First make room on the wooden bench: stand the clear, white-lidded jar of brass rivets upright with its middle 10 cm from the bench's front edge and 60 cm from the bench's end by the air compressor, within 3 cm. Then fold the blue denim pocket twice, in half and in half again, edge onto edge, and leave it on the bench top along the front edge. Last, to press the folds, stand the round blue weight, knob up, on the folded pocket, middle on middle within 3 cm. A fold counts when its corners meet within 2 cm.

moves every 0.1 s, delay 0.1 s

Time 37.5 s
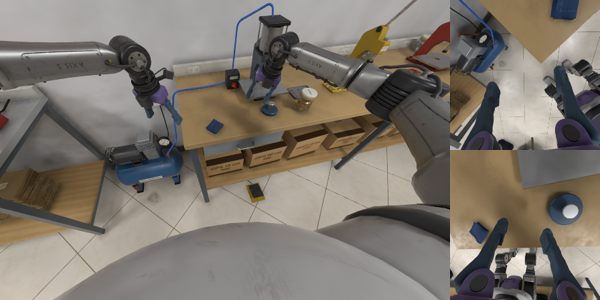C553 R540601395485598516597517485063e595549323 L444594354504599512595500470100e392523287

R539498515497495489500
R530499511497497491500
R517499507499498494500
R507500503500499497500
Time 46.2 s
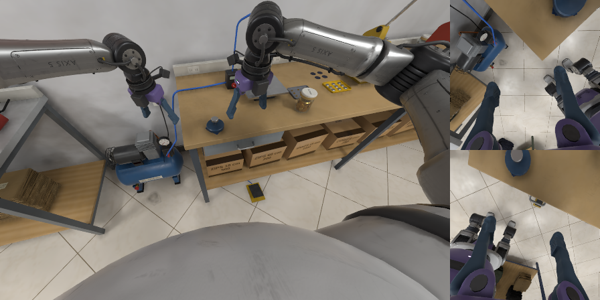C554 R517581347496599510592500539100e596541324 L444594354504599511595500470100e392523287

hold
R500501500
R500502500
hold
hold
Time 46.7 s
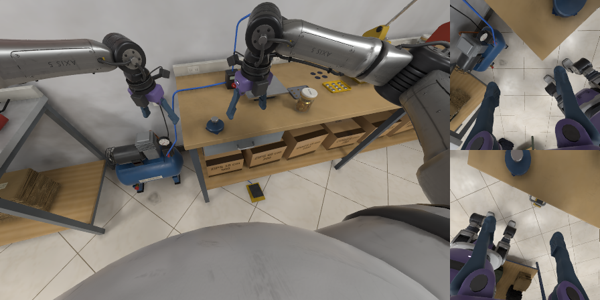C554 R517581347496599509592500539100e595541324 L444594354504599511595500470100e392523287

hold
hold
hold
hold
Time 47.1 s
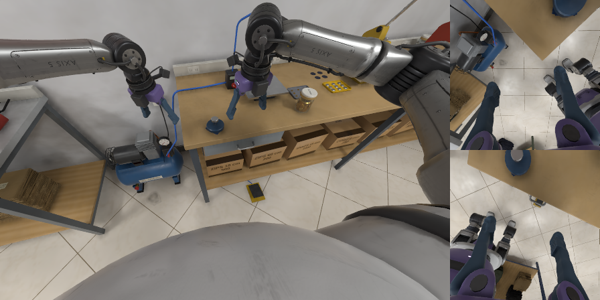C554 R517581347496599509592500539100e595541324 L444594354504599511595500470100e392523287

hold
hold
hold
hold
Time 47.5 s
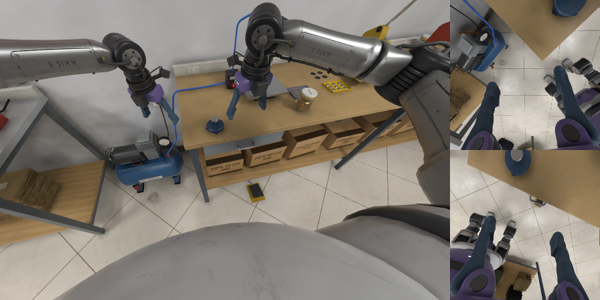C554 R517581347496599509592500539100e595541324 L444594354504599511595500470100e392523287

done
